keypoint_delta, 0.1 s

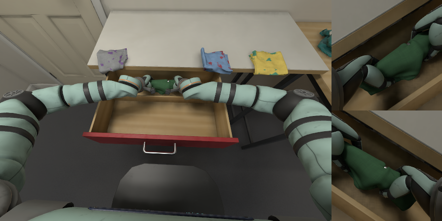R 30 520 380, -30 95 11, 5 -10 99, 10, tips 12 27 104, 18 52 105, 3 49 105. L -72 518 383, 31 95 7, -4 9 -100, 12, tips 13 -26 105, 18 -50 105, 4 -51 105. Base. Head 3 50. Camera 1244, -1 90 44, 100 1 0

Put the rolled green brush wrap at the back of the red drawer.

R499504500501500494500504485t500502500i500499500m500500500 L500505501500499493499502484t500499500i500501500m500500500 B500500500
